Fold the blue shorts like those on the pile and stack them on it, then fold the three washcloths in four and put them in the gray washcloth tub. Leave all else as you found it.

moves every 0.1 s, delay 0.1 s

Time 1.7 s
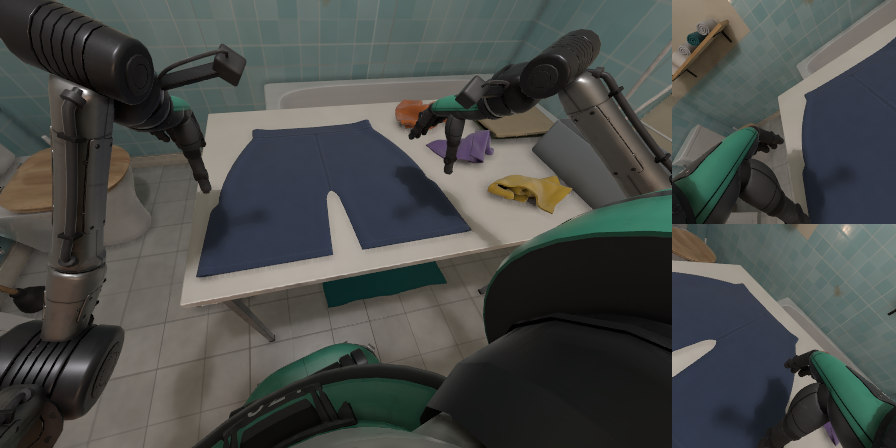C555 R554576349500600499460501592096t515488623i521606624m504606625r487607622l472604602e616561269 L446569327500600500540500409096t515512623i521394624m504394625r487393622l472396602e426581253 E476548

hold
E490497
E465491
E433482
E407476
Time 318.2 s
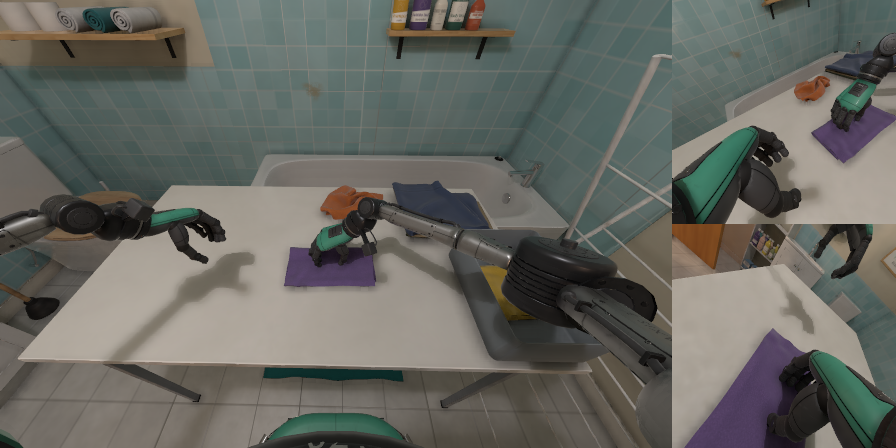C544 R497642352499600501400499500046t515516624i521576626m504576625r487577622l473578609e573569294 L429602336534594493479501402047t515484624i521422625m504422625r488422622l472420609e373543239 E500541

Rt500504500i500494500m500495500r500495500l500495500
R501505499t500504500i500493500m500495500r500495500l500495500
Rt500505500i500493499m500495500r500495500l500495500
Rt500505500i500493499m500495500r500495500l500495500
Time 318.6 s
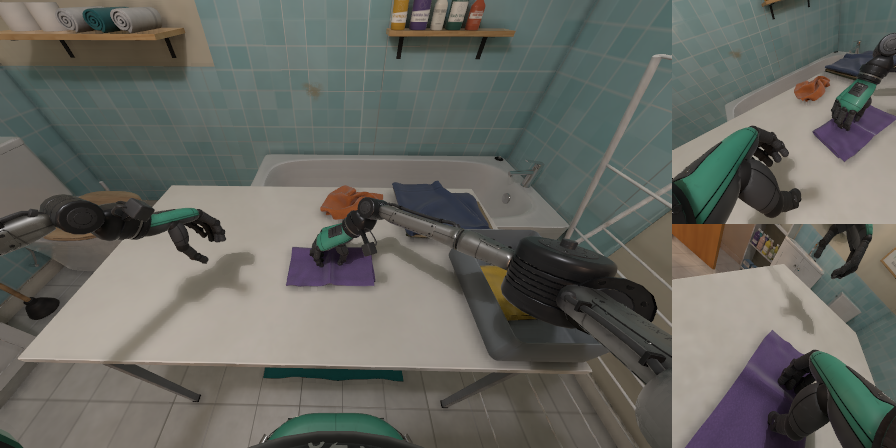C544 R497642352499600501400499500038t515518624i521570626m504571625r487571622l472573609e573569294 L429602336534594493479501402047t515484624i521422625m504422625r488422622l472420609e373543239 E500541

Rt500505500i500494500m500495500r500495500l500495500
R502504500t501506500m500495500r500494500l500495500
Rt501506500i500495500m500496500r500494500l500495500
Rt501506500i500494500m500496500r500494500l500495500
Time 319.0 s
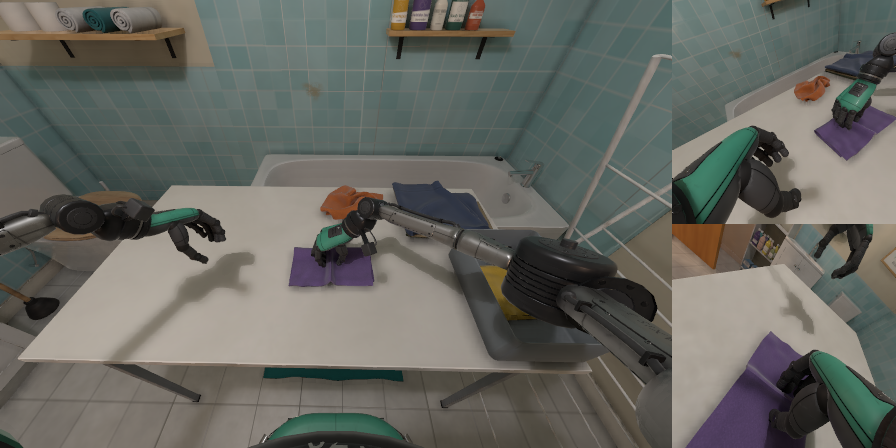C544 R497642352499600501400499500026t515522625i521563626m504564625r487563622l472565609e573569294 L429602336534594493479501402047t515484624i521422625m504422625r488422622l472420609e373543239 E500541

Rt500507500i500494500m500496501r500494500l500495500
Rt500507500i500493500m500496501r500494500l500495500
R501505499t500508499i500493499m500495500r500494500l500495500
Rt500508499i500492499m500494499r500494499l500495500
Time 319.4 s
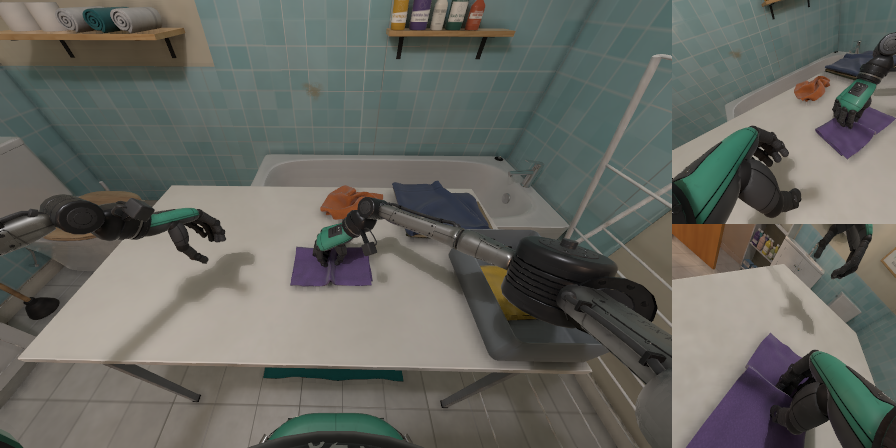C544 R497641352499600501400499500015t515527625i521557626m504559626r487556622l472559609e573569294 L429602336534594493479501402047t515484624i521422625m504422625r488422622l472420609e373543239 E500541

Rt500507500i500492499m500494500r500494499l500495500
Rt500504500i500493499m500495500r500494500l500495500
Rt501501499i500498499m500495500r500495500l501495500
Rm500494499r500496500l501495500
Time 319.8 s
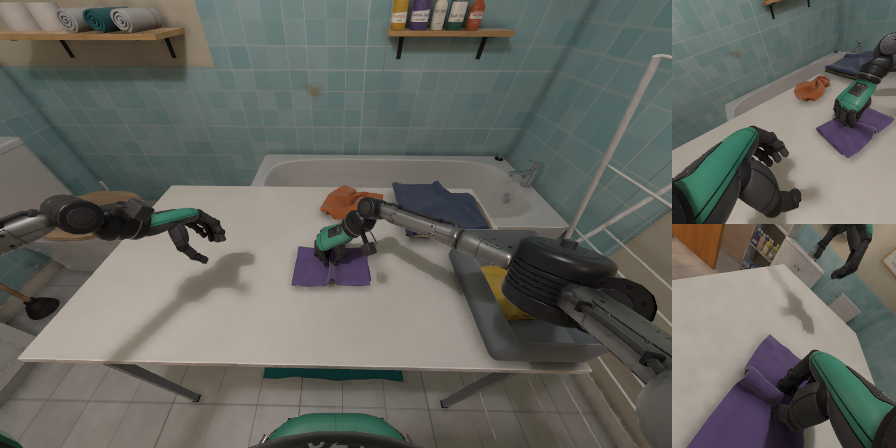C544 R496641352499600501400499500010t514529625i522552626m504554626r487549622l472553609e573569295 L429602336534594493479501402047t515484624i521422625m504422625r488422622l472420609e373543239 E500541

R501501501m500494499
R502502500t501508499i499496499m500498499
R502504500t502525492i499487495m500495496
Rt505540483i498479490m501491494
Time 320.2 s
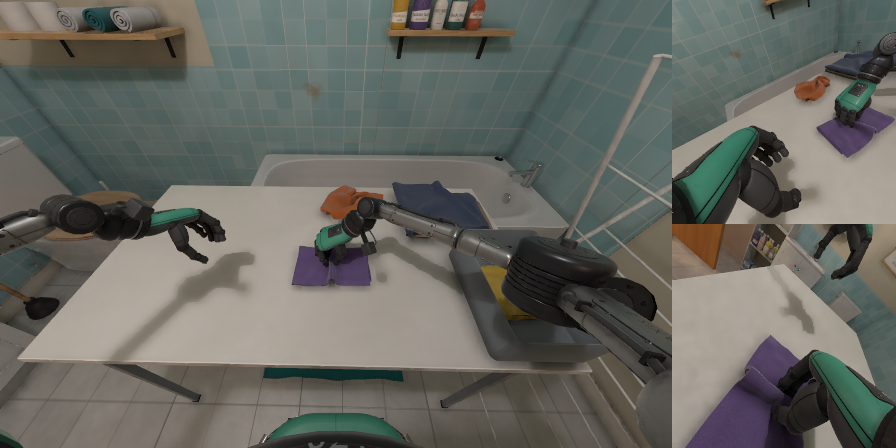C544 R496641351499600501400499500009t515528625i521552626m504551626r487547622l473549609e573569294 L429602336534594493479500402047t515484624i521422625m504422625r488422622l472420609e373543239 E500541

Rt506545476i497475487m501487493
Rt506544477
R501503499
Rt506544477m498486493
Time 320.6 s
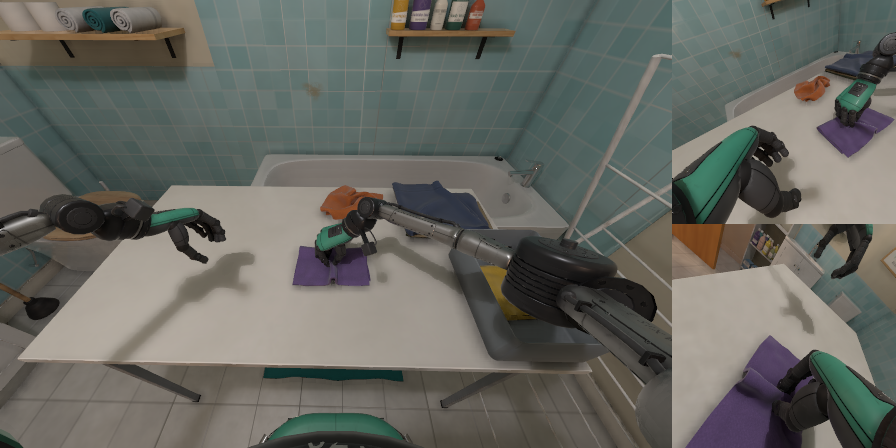C544 R497641352499600501400499500004t515532624i521550625m508552626r487547622l473549609e573569294 L429602336534594493479501402047t515484624i521422625m504422625r488422622l472420609e373543239 E500541

Rt506544476i497475487m497485493
hold
Rt507545476i497474486m502484492
Ri497474486
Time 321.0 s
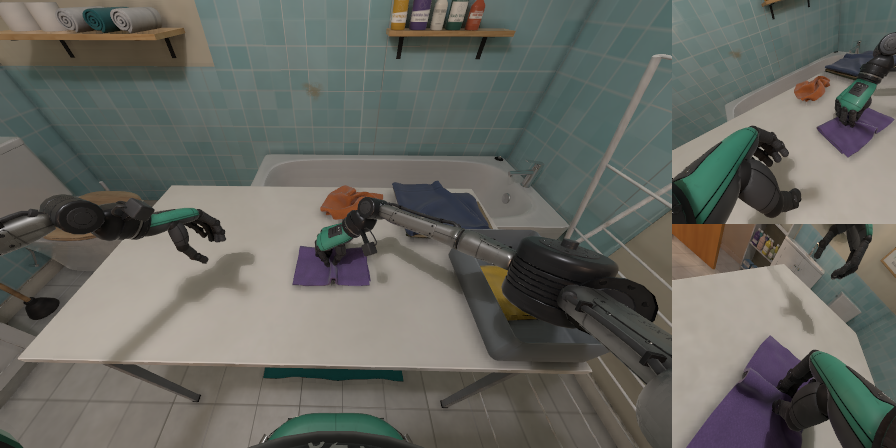C544 R497641351499600501400499500003t515533624i521550626m504551626r487547622l473549609e573569294 L429602336534594493479501402047t515484624i521422625m504422625r488422622l472420609e373543239 E500541

R501503500
R501500500
R501496500i496473486
R501491500t507546475
R501486500m501483492
R501485499t507547474m501483491
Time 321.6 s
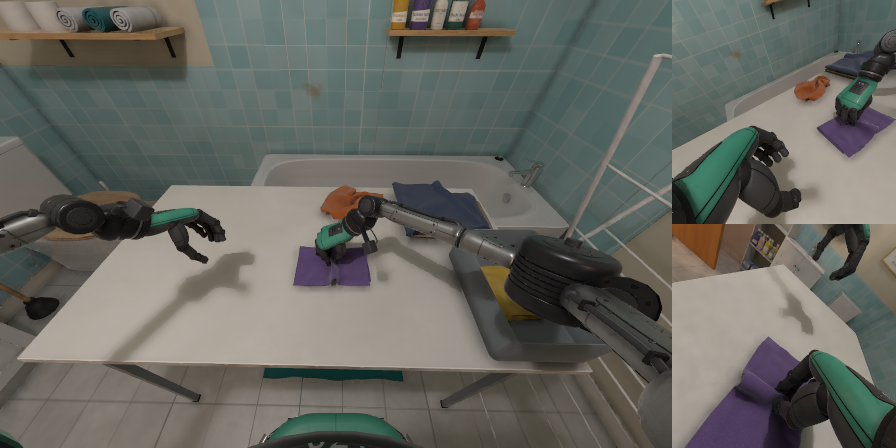C544 R497639351499600500400499500003t515532625i522549625m504551626r487547622l473549609e574568294 L429602336534594493479500402047t515484624i521422625m504422625r488422622l472420609e373543239 E500541

R500485499
R500485500t507548474
R500486500
R500489500
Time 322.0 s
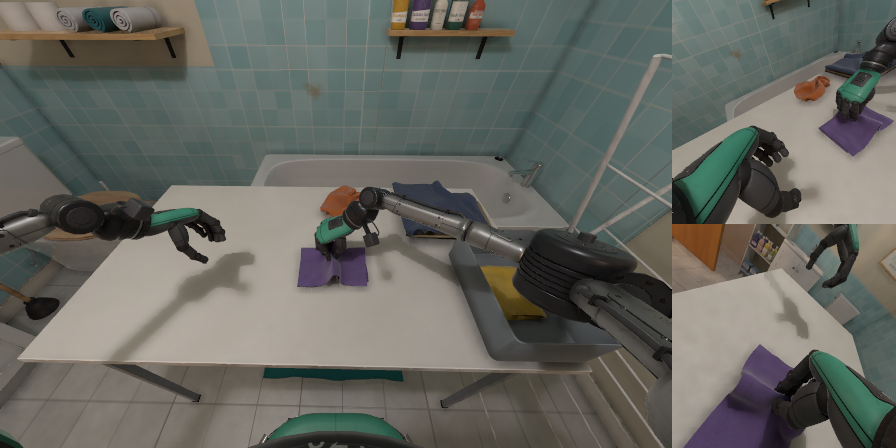C544 R497633351499600500400499500003t515532625i522549625m504551627r487547622l473549609e576566295 L429602336534594493479500402047t515484624i521422625m504422625r488422622l472420609e373543239 E500541

R500493500
R500496500
hold
hold
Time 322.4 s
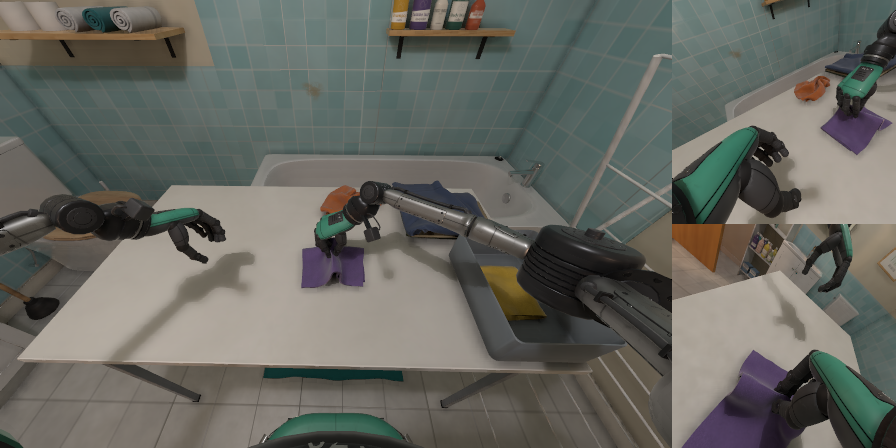C544 R497630351499600500400499500003t515532625i522549625m504551627r487547622l473549609e577565295 L429602336534594493479500402047t515484624i521422625m504422625r488422622l472420609e373543239 E500541

hold
R501492500500501500500
R501482500
R500472499500501500500e508485503
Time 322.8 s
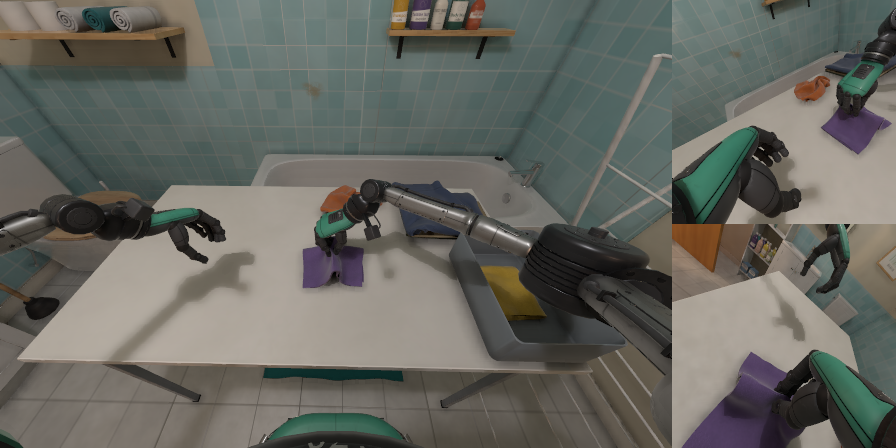C544 R497626351499600500400499501003t515532625i522549625m504551627r487547622l473549609e578563295 L429602336534594493479500402047t515484624i521422625m504422625r488422622l472420609e373543239 E500541

R500466498
R501463499499501499500
R502464499499502499500
R502465499500503500500
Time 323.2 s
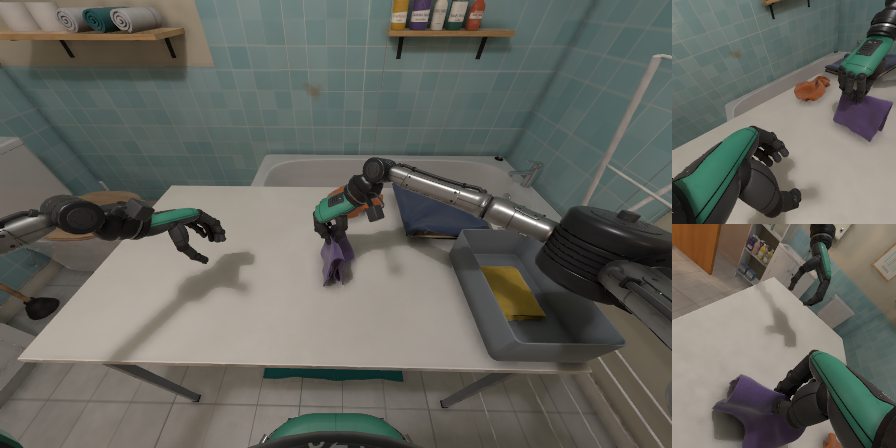C544 R497611351500600500400500503003t515532625i522549625m504551627r487547622l473549609e582556297 L429602336534594493479500402047t515484624i521422625m504422625r488422622l472420609e373543239 E500541

R503466498500504500500
R507466496499507500500e515483498
R513467495499511500500e521481495
R519468493500513500500
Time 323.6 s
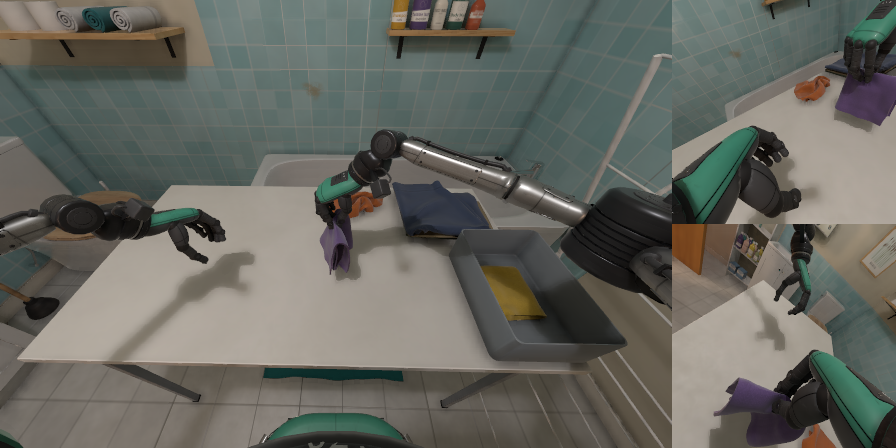C544 R500597350500600500401500514003t514532625i522549625m504551627r487547622l473549609e588549296 L429602336534594493479500402047t515484624i521422625m504422625r488422622l472420609e373543239 E500541

R524469491500513500500t507548474
R526473490500513500500
R527477491499513500500
R527481491499513500500
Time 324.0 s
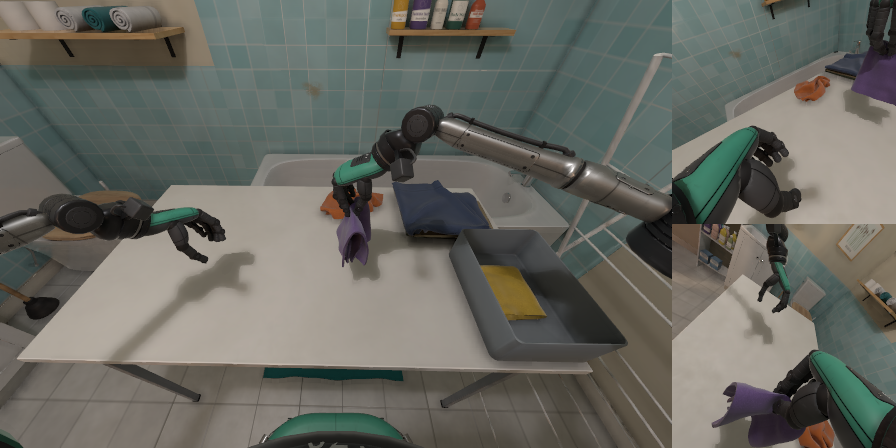C544 R509586346499600500405499531003t513532625i522549625m504551627r487547622l473549609e597544291 L429601336534594493479500402047t515484624i521422625m504422625r488422622l472420609e373543239 E500541

R528485491500514499500
R529487489500515499500
R531487489499515500500
R533488489499514500500e524490473
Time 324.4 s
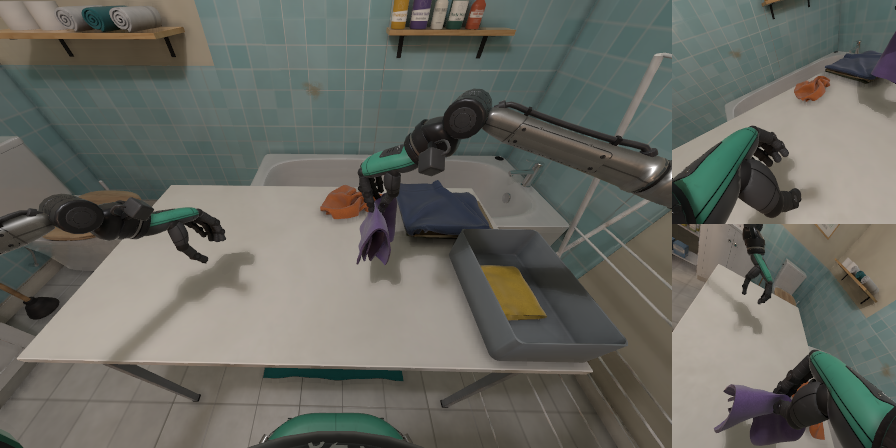C544 R522579342500600500414500550003t512532625i522548625m504552627r487547622l473549609e608541282 L429601335534594493479500402047t515484624i521422625m504422625r488422622l472420609e373543239 E500541

R534489488500514500500
R535490488500515500500
R536492488499515500500 L500500500
R536493489499514500500
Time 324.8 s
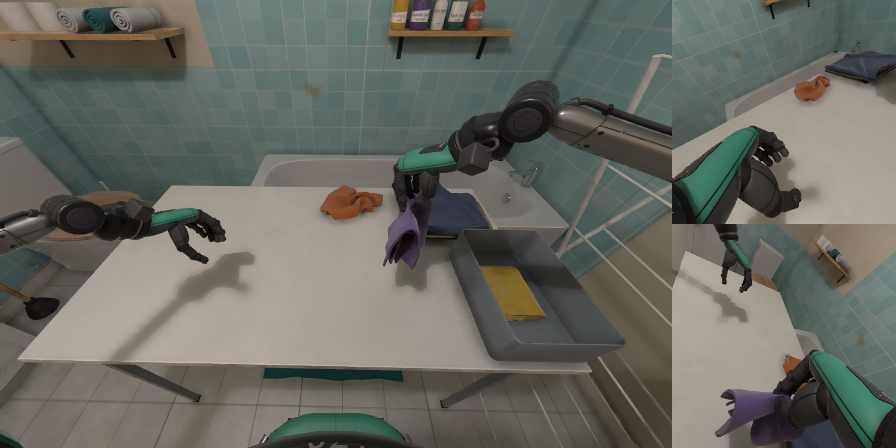C544 R539575337499600500429499570002t511533625i522548625m504552627r487548622l473549609e620537266 L429602336534594493479500402047t515484624i521422625m504422625r488422622l472420609e373543239 E500541

R536495490499514499500
R536496491500514499500
R535497492500514500500
R535498493499514500500
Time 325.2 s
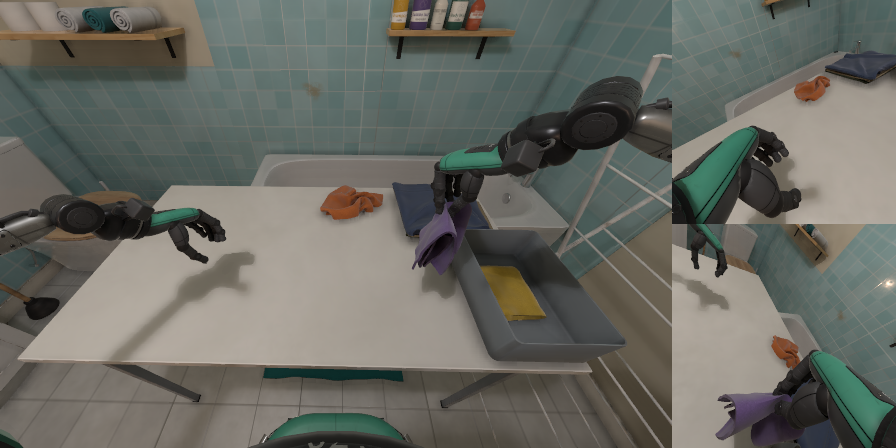C544 R554573333499600500445499583002t510533625i522548625m504552627r487548622l473549609e626536252 L429602336534594493479500402047t515484624i521422625m504422625r488422622l472420609e373543239 E500541

R536498494499513500500
R537498495500512500500
R537498496500513499500
R537498496499513499500
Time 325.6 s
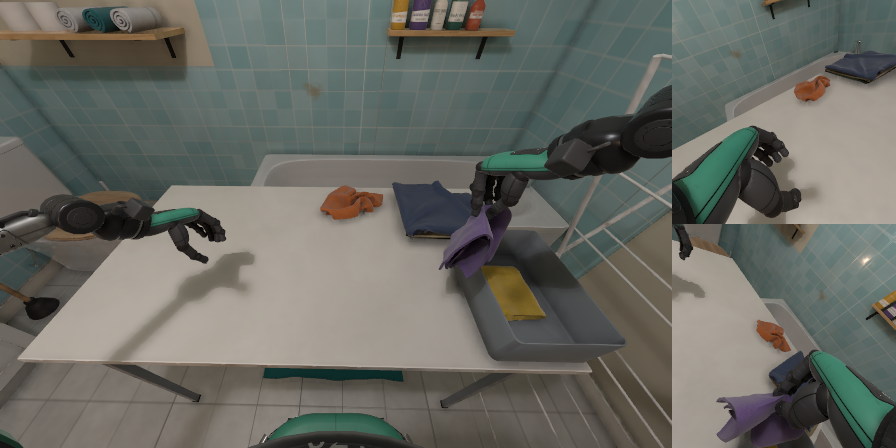C544 R568572331499600500459500591002t509533624i522547625m504552627r487548622l473549609e628535243 L429602336534594493479500402047t515484624i521422625m504422625r488422622l472420609e373543239 E500541

R537499496499513500500
R537499496500513500500i496477487
R536499495500513500500
R534499494500512500500
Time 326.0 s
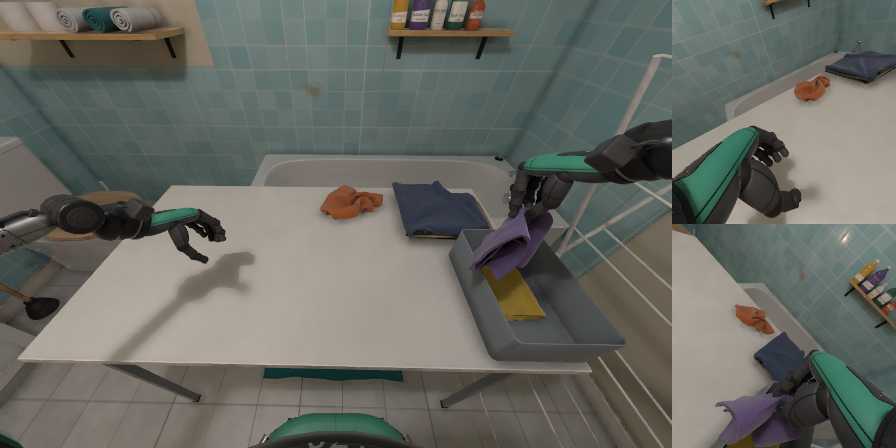C544 R586572329499600500480500598002t508533624i521546624m504552627r487549623l473549609e629533230 L429602336534594493479500402047t515484624i521422625m504422625r488422622l472420609e373543239 E500541

R533500492500512500500e499500480
R534503490500510499500e498502479
R534508488500507499500r502492496
R532515486500505500500
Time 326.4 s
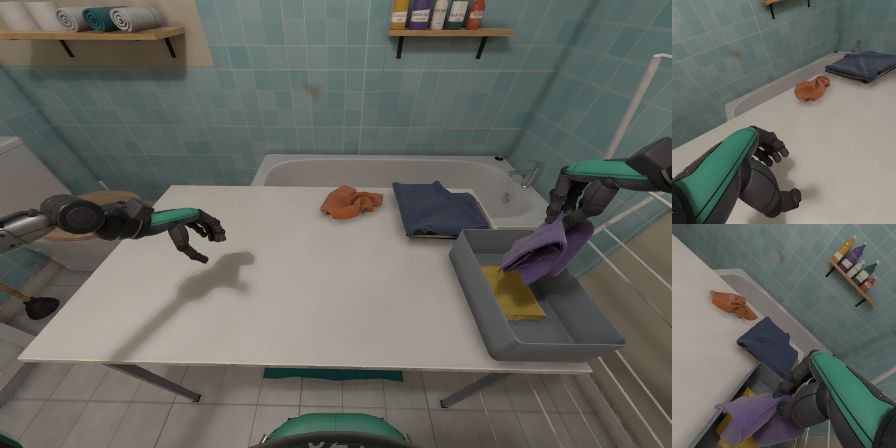C544 R600573325500600500494500600001t507533624i521546624m505552627r487549623l473549609e628533220 L429602336534594493479500402047t515484624i521422625m504422625r488422622l472420609e373543239 E500541

R528520485499505500500
R519522484499504500500
R510525484500503500500
R505529485
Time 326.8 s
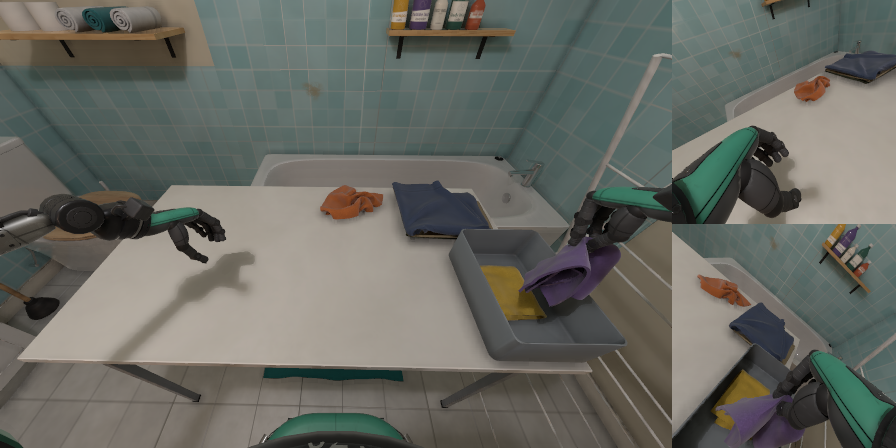C544 R609581319500600499500501600001t507533624i521546624m505552627r487547622l473549609e627532213 L429601336534594493479500402047t515484624i521422625m504422625r488422622l472420609e373543239 E500541

R502531486
R501527489e497500492
R501521492e498502495
R500511496
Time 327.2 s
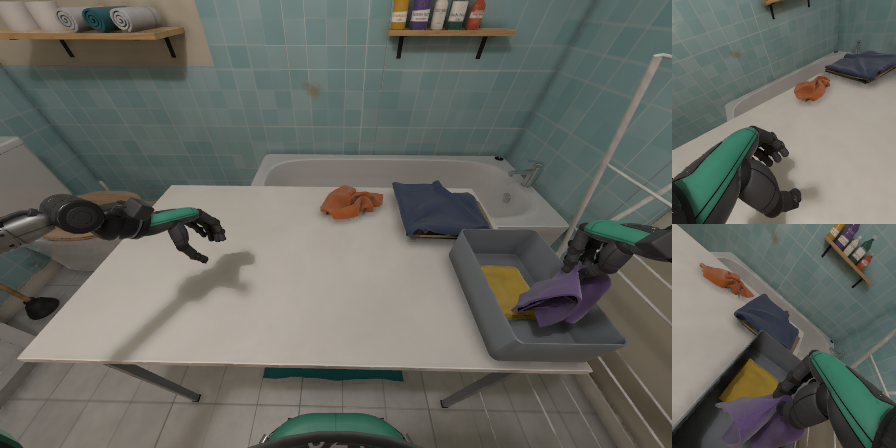C544 R610593313500600500501500600001t507533624i521546624m505552627r487547622l473549609e625530207 L429601336534594493479500402047t515484624i521422625m504422625r488422622l472420609e373543239 E500541

hold
hold
hold
hold
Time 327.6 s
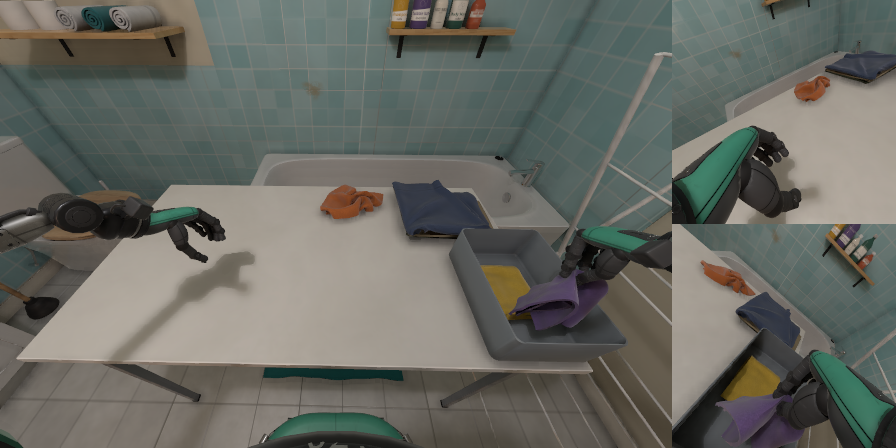C544 R610595312500600500501500600001t507533624i521546624m505552627r487547622l473549609e625530206 L429601336534594493479500402047t515484624i521422625m504422625r488422622l472420609e373543239 E500541

hold
hold
hold
hold
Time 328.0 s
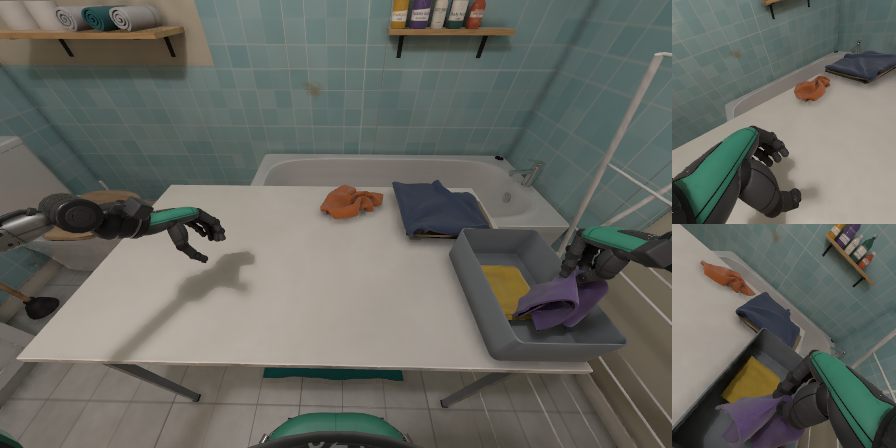C544 R610595312500600500501500600001t507533624i521546624m505552627r487547622l473549609e625530206 L429601336534594493479500402047t515484624i521422625m504422625r488422622l472420609e373543239 E500541

hold
hold
hold
hold
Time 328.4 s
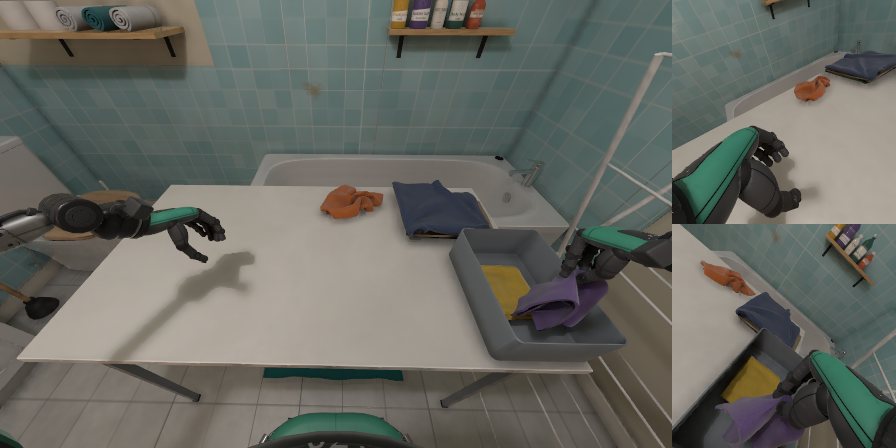C544 R610595312500600500501500600001t507533624i521546624m505552627r487547622l473549609e625530206 L429601336534594493479500402047t515484624i521422625m504422625r488422622l472420609e373543239 E500541

R500503498
R500507497
R500511497
R500514497
R500516498
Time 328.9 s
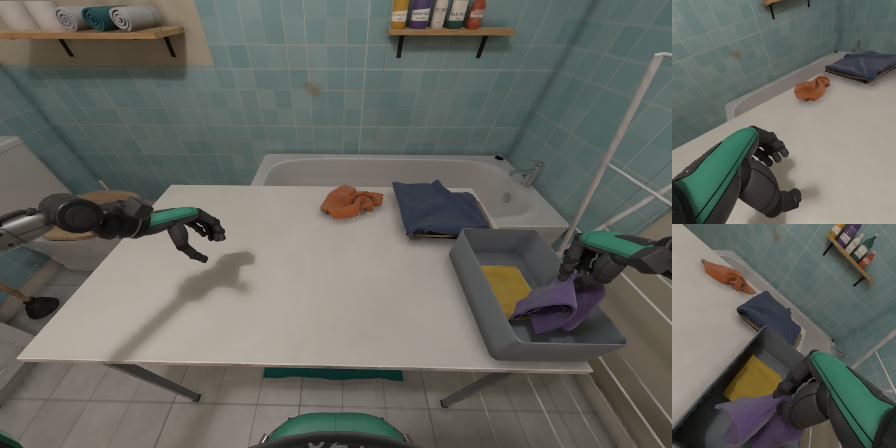C544 R610598311500600500501500600001t507533624i521546624m505552627r487547622l473549609e625530206 L429601336534594493479500402047t515484624i521422625m504422625r488422622l472420609e373543239 E500541

R499515499
R499513501
R500512503499500500500
R500512506
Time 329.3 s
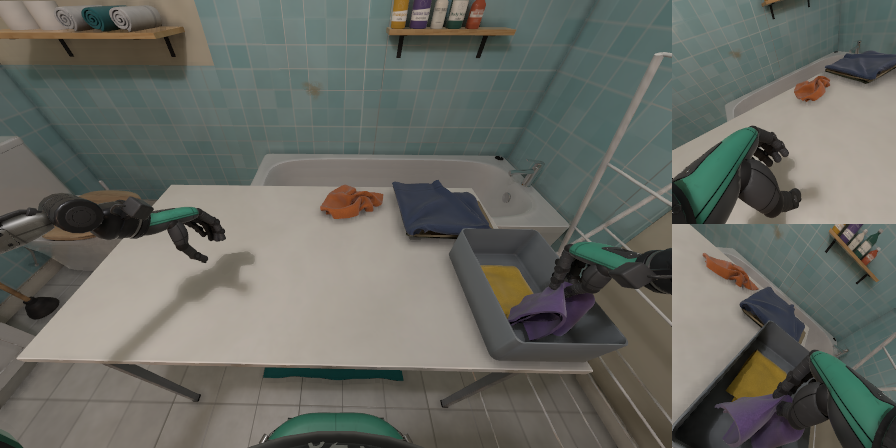C544 R610604311500600500501500600001t507533624i521546624m505552627r487547622l473549609e625530208 L429601336534594493479500402047t515484624i521422625m504422625r488422622l472420609e373543239 E500541

R499512510498500500500
R499511512
R499511513499500500500
R500511512498500500500
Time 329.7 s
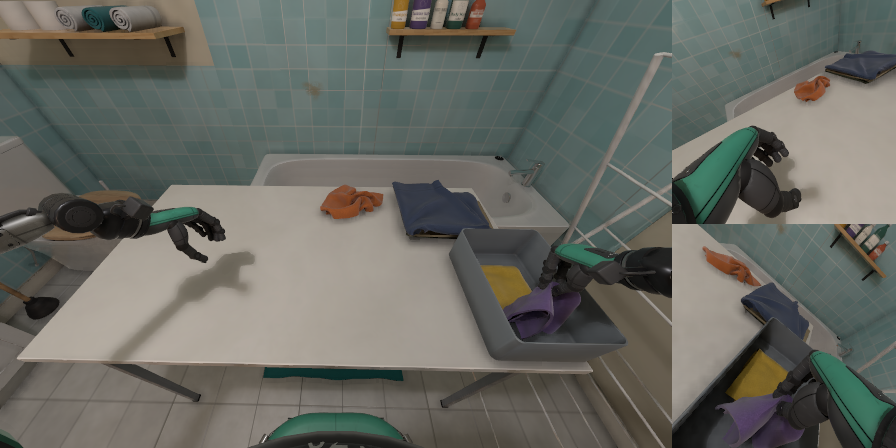C544 R609609315500600497500503600001t507532624i521546624m505552627r487547622l473549609e627532214 L429601336534594493479500402047t515484624i521422625m504422625r488422622l472420609e373543239 E500541

R500511511
R500510511498500499500
R500510512498500500500
R500510512498501500500
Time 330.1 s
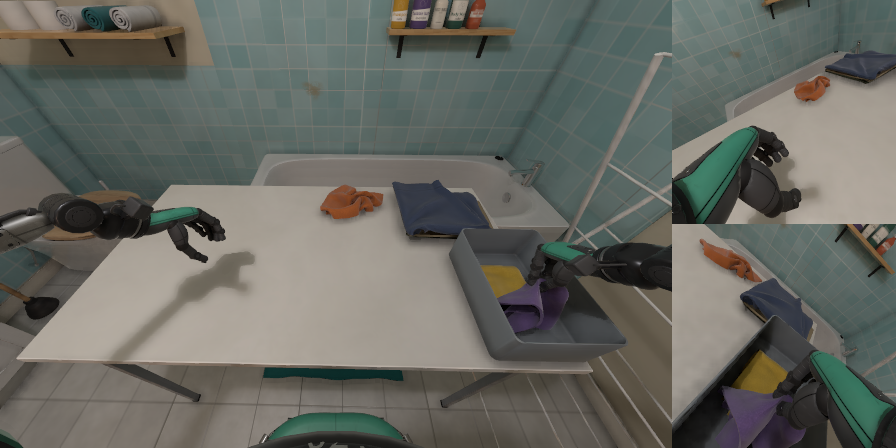C544 R609614319500600495500505600001t507532624i521546624m505552627r487547622l473549609e629533221 L429601336534594493479500402047t515484624i521422625m504422625r488422622l472420609e373543239 E500541

R499510511498501500500
R499510512498500500500
R500510512498500500500
R500510512498500500500
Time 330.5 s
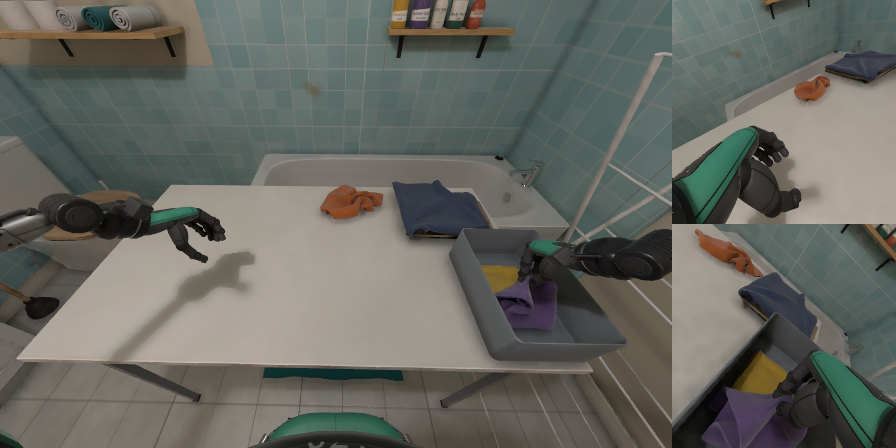C544 R609619324500600491500509600001t507532624i521546624m505552627r487546621l473549609e629536229 L429601336534594493479500402047t515484624i521422625m504422625r488422622l472420609e373543239 E500541

R500510512498500500500
R500509512498500500500
R499509512497500500500
R499509512
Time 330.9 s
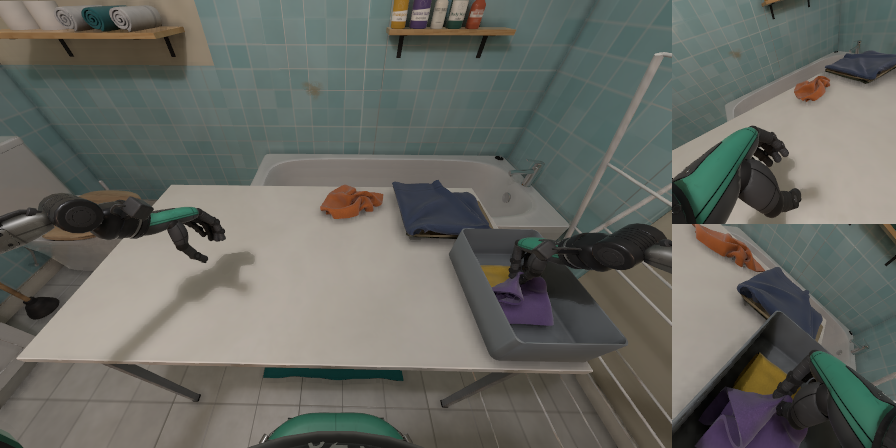C544 R609624330500599487500513599001t507532624i521546624m505552627r487546621l473549609e629539238 L429601336534594493479500402047t515484624i521422625m504422625r488422622l472420609e373543239 E500541

R500509513498501499500
R500509513498501499500
R500509513498500500500
R500509512498500500500e496502518
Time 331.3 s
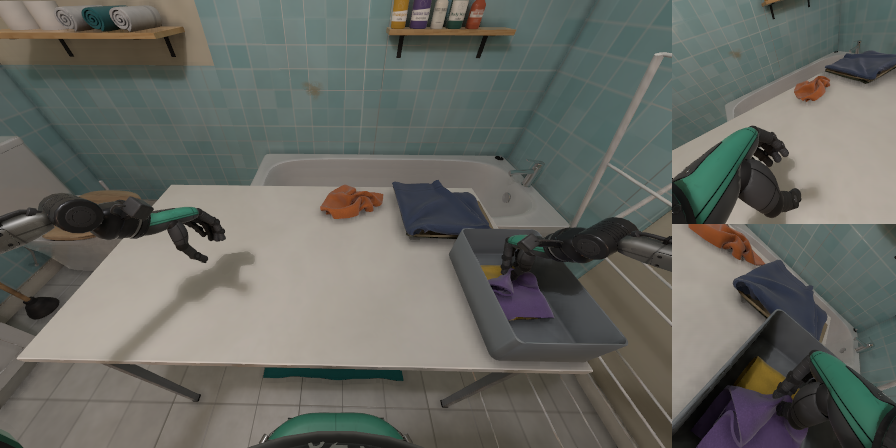C544 R609628335500599484500516599001t507532624i521545624m505551627r487546621l473549609e627541246 L429601336534594493479500402047t515484624i521422625m504422625r488422622l472420609e373543239 E500541

R500508512498500500500
R500506511
R500506507499500500500
R500502504
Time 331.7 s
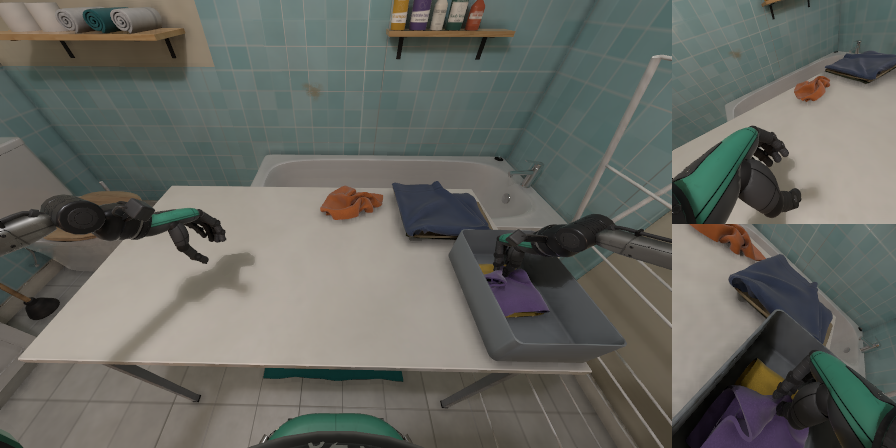C544 R609632340500598482500518598001t507532624i521545624m505551627r487546621l473549609e626542251 L429602336534594493479500402047t515484624i521422625m504422625r488422622l472420609e373544239 E500541

R500501501
hold
hold
R500500501501500500500t513547476i497479488m501483491r501496498
R500500502503500500500t511536484i498490494m500492494r500504500l498506501
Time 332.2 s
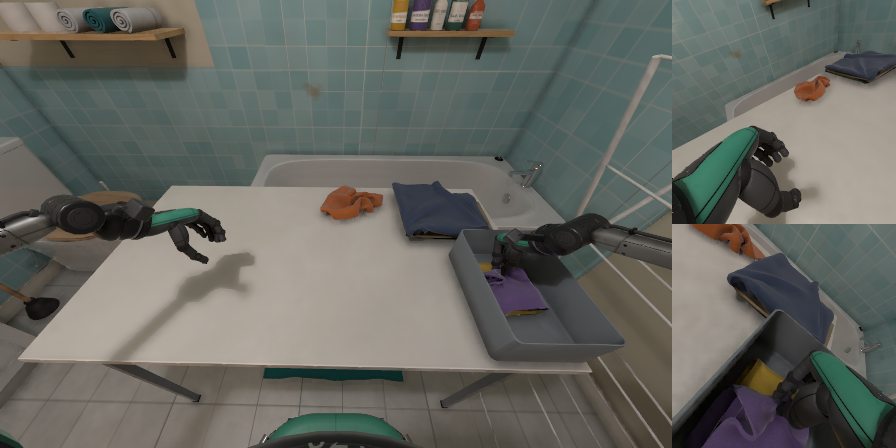C544 R609633341500598481500519598001t507532624i521545624m505551627r487546621l473549609e626543252 L429602336534594493479500402047t515484624i521422625m504422625r488422622l472420609e373544239 E500541

R500500504505500500500t509510497i500511501m500510498r499514501l498514501
R500499505506500500500t508489500i500523502m500518499r498525501l500523500
R500499505507500500500t508484501i498526501m500521500r500521500l501520499
R500499505507501500500t506481501i497522499m500515499r502512499
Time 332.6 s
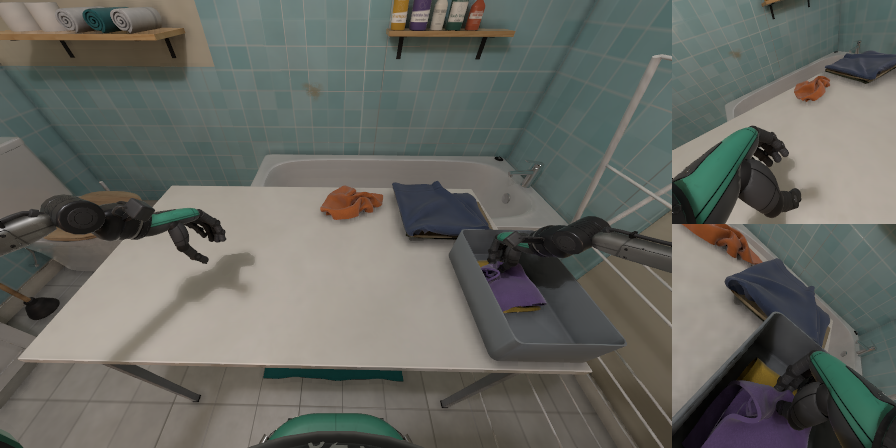C544 R609632343500599487500513599010t511534623i523557626m504561626r486560622l471563610e626543251 L429602336534594493479500402047t515484624i521422625m504422625r488422622l472420609e373544239 E500541

R500500504505500500500t503487499i499510499m500506499r502507499l501506499
R500500503504500500500t502492499i500502500
Ri500498500r500502500
Rt500499500i500498500
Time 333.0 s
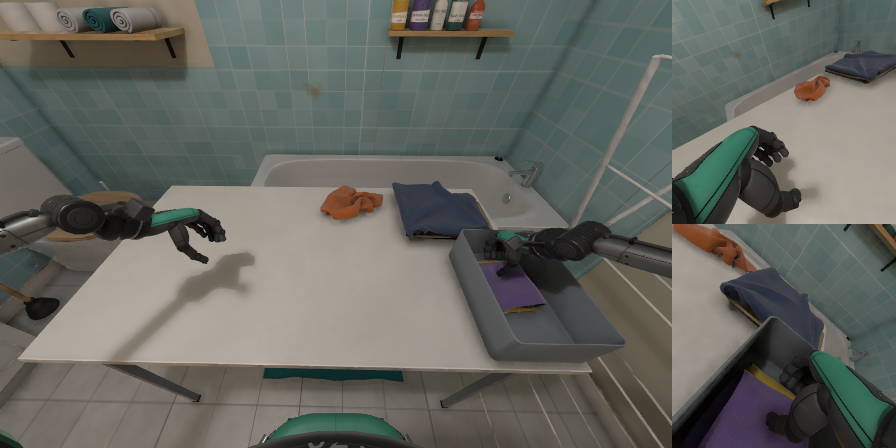C544 R609632345500600495500505600046t517515624i521576625m504575625r488574621l473576609e626543250 L429602336534594493479500402047t515484624i521422625m504422625r488422622l472420609e373544239 E500541

Rt499501500
Rt499502500
R500499500t499504500
R500495501501500500500t499505501
R500490502502500500500
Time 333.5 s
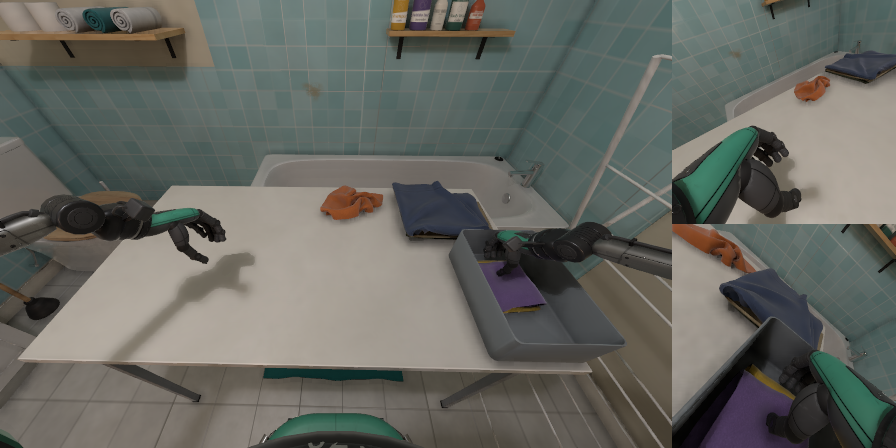C544 R609632345500600497500503600043t516517624i521574625m504575625r488574621l473577609e626543250 L429602336534594493479500402047t515484624i521422625m504422625r488422622l472420609e373544239 E500541

R500485503502500500500
R500482502502500500500
R500481500502500500500
R500480498
